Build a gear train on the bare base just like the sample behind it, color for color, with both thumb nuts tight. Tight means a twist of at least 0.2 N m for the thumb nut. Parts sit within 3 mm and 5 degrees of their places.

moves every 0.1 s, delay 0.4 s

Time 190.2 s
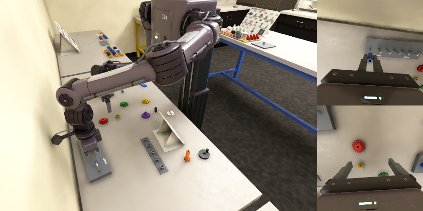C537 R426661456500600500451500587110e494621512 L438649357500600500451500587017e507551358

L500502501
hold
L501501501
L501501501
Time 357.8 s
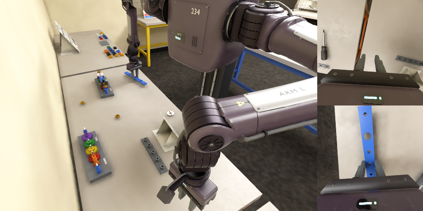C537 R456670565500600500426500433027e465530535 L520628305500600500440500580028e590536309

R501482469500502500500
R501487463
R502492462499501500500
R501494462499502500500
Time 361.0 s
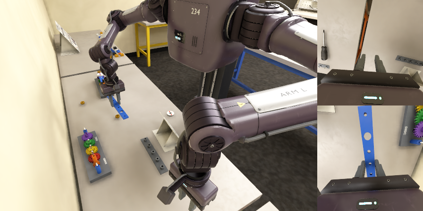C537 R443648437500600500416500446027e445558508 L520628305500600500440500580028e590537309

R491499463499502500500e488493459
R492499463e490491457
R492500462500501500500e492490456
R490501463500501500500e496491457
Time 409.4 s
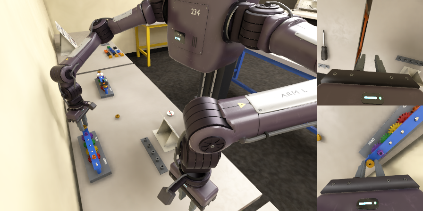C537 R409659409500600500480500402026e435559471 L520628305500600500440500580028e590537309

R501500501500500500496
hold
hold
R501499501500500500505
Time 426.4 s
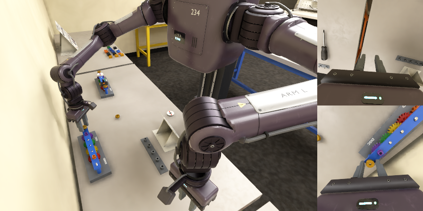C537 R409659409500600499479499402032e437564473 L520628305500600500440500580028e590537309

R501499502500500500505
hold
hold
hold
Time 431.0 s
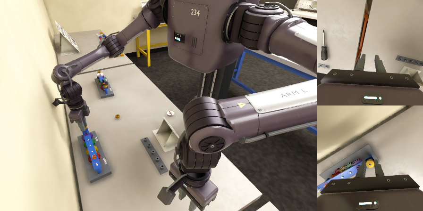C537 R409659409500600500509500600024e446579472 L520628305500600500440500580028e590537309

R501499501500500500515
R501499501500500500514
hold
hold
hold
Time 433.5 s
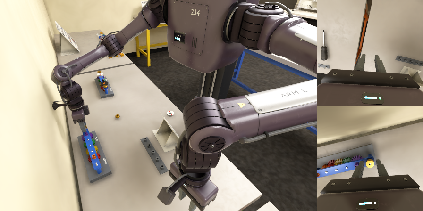C537 R409659409499600501456499590038e444576472 L520628305500600500440500580028e590537309

R500500501500470501500
R501500501500470500500
R501499501500470500500
R501499501500471500500
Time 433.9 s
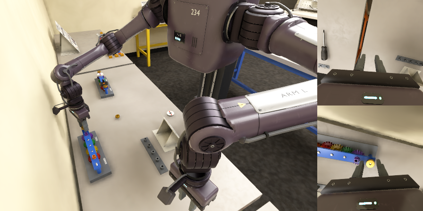C537 R409659409500600500424500565038e443575473 L520628305500600500440500580028e590537309

R501499502500471500500
R500499502500470500500
R500499501500470500500
R500499500500470500500
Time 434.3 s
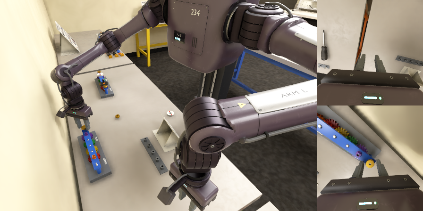C537 R409659409499600500403499524038e442573473 L520628305500600500440500580028e590537309

R501499500500471500500
R501499501500471501500
R501499501500470501500
R501500501500470500500
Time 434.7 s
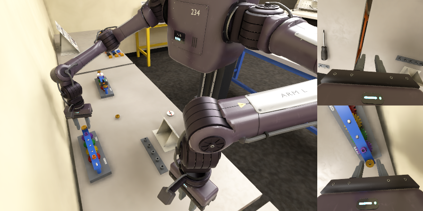C537 R409659409499600499403499478038e441571473 L520628305500600500440500580028e590537309

R501499501500470500500
R501499501500470500500
R500499502500470500500
R500499502500471500500
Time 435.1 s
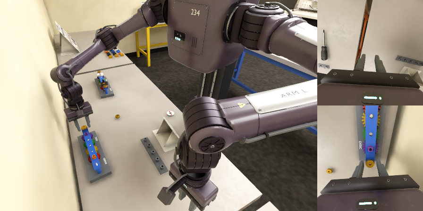C537 R409659409499600500423499437038e440569473 L520628305500600500440500580028e590537309

R501499501500478500500
R501500501500489500500
hold
hold
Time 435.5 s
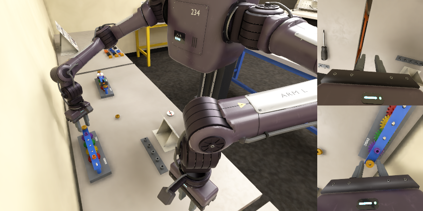C537 R409659409500600499465499406038e438566473 L520628305500600500440500580028e590537309

hold
hold
hold
hold
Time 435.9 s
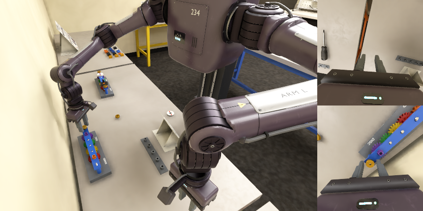C537 R409659409500600500480500402038e438566473 L520628305500600500440500580028e590537309

R501499501499500500496
hold
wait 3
R500499501500500500496
hold
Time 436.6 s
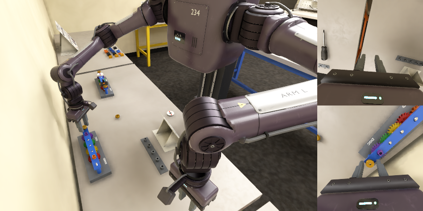C537 R409659409500600499480499402038e438566474 L520628305500600500440500580028e590537309

R501499501500500500496
hold
R501499501500500500496
hold
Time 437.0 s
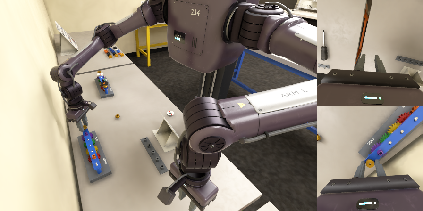C537 R409659409500600499480499402030e438566473 L520628305500600500440500580028e590537309

R501500500500500500496
hold
R501499501500500500496
hold
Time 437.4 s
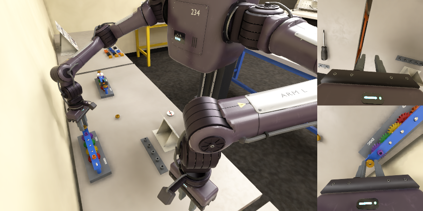C537 R409659409500600499480499402024e438566473 L520628305499600500440500580028e590537309

hold
hold
hold
hold
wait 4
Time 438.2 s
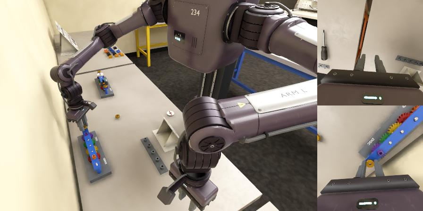C537 R409659409500600499480499402024e438566473 L520628305500600500440500580028e590537309

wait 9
R501499501500509500500
R501499501500525500500
R501499501500536500500
R501499501500538500500
R501499501500538500500
R501499501500538500500
R501499501500538500500
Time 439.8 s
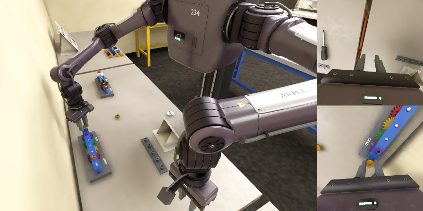C537 R409659409500600499455499411024e438567473 L520628305500600500440500580028e590537309

R501499501500539500500
R501499501499539500500
R501499500499538500500
R501499500500538500500
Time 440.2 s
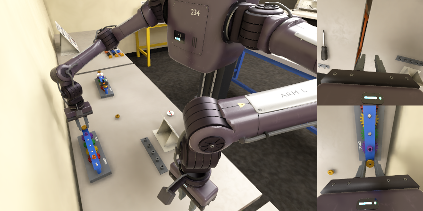C537 R409659409499600500410499457024e440570473 L520628305500600500440500580028e590537309

R501499501500539500500
R501499501499539500500
R501499501499538500500
R501499501500538500500
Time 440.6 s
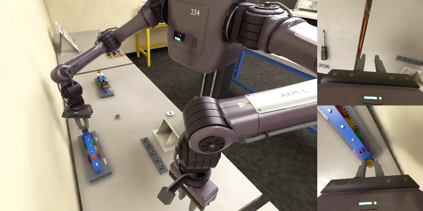C537 R409659409499600500400499508024e442573473 L520628305500600500440500580028e590537309

R501499501500538500500
R501499501500539500500
R501499501499539500500
R501499501499538500500
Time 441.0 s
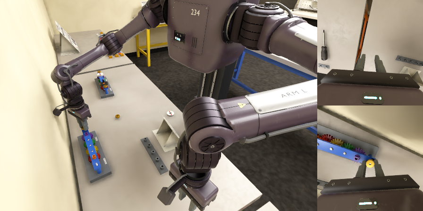C537 R409659409499600500427499569024e444576473 L520628305500600500440500580028e590537309

R501500501500538500500
R501500501500539500500
R501500501500530500500
R501500501499514500500
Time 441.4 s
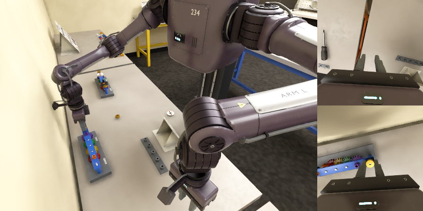C537 R409659409499600500479499598024e446579472 L520628305500600500440500580028e590537309

hold
hold
R501499501500500500514
hold
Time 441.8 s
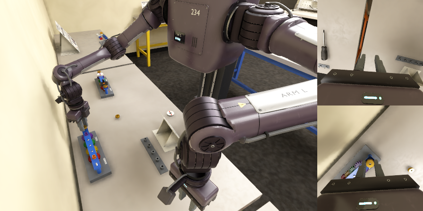C537 R409659409499600501520499598024e447580471 L520628305499600500440500580028e590537309

hold
hold
hold
hold
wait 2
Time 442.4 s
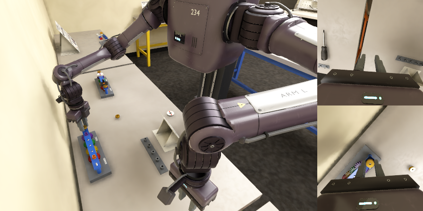C537 R409659409499600500521500598038e447581472 L520628305500600500440500580028e590537309

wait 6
R500499501500493500500
R500499502500481500500
R500500502500473500500
R501500501500470500500
R501499501500470500500
R500499501500470500500
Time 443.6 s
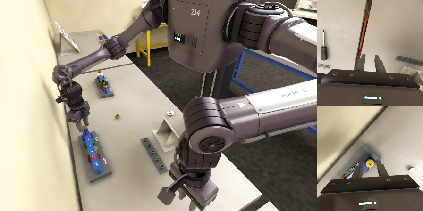C537 R409659409499600500517500599038e447580472 L520628305500600500440500580028e590537309

R500499501499470500500
R501499502500471500500
R501499501500471500500
R501499501500470500500
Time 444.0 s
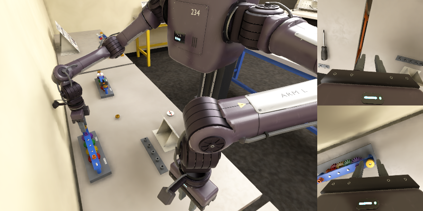C537 R409659409499600500467500595038e445578472 L520628305500600500440500580028e590537309

R501499501500470500500
R500499502500471501500
R501499502500470500500
R501499501500470500500
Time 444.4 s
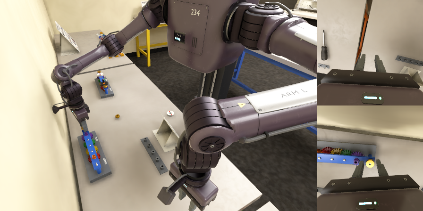C537 R409659409500600500428500570038e444576473 L520628305500600500440500580028e590537309

R501500500499471500500
R501500501500471500500
R500499501500470500500
R500499501500470500500
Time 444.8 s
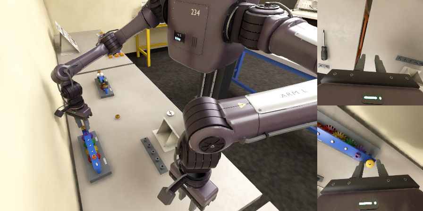C537 R409659409499600500407500535038e443575473 L520628305500600500440500580028e590537309

R501499501500470501500
R501499501500470500500
R501499501500471500500
R501499501500471500500
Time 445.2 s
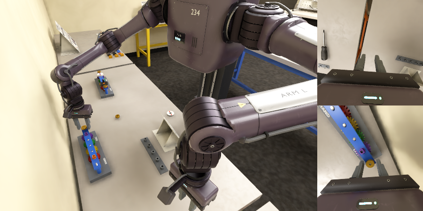C537 R409659408500600499401500490038e442573473 L520628305500600500440500580028e590537309

R500499501500470500500
R500499501500470500500
R501500501500470500500
R501499501499470500500
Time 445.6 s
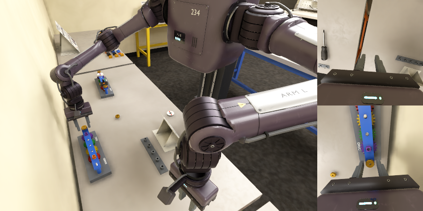C537 R409659408500600499419500442038e440570473 L520628305500600500440500580028e590537309

R501499502499471500500
R501499502500478501500
R501499501500489500500
hold
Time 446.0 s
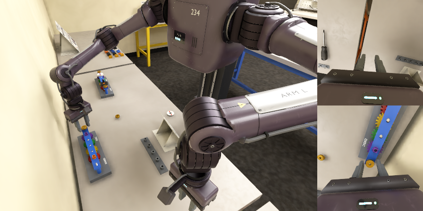C537 R409659408500600500454500411038e439568473 L520628305500600500440500580028e590537309

hold
hold
hold
hold
